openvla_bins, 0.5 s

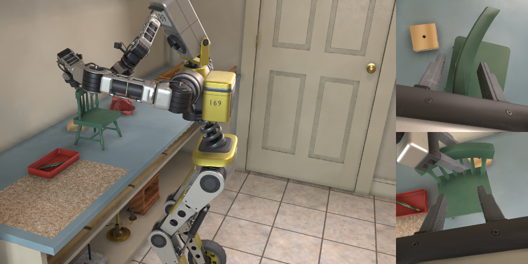R -377 -219 1755, -69 54 49, 33 -37 87, 48. L -496 -177 1816, 15 59 80, 94 16 -30, 51. Base. Camera 798, 3 -92 -40

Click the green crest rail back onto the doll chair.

130 126 127 128 128 128 139 127 124 123 129 127 129 139 128 128 128
